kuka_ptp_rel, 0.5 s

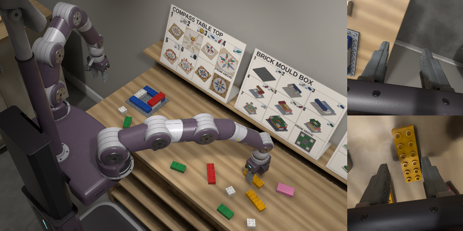R joints 37 74 8 43 0 54 64, 512 -526 50, 1 -2 -100, 98 -18 2, 48. L joints 22 20 35 98 1 27 -11, 394 321 132, 0 0 -100, -19 98 0, 48. Torso joints 805. Base. Camera -405 -883 1448, 49 44 -75, 69 -73 2

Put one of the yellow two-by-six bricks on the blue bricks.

R: PTP_REL {A1 -0.22, A2 -0.43, A3 0.28, A4 0.45, A5 -0.01, A6 -0.31, A7 0.23}
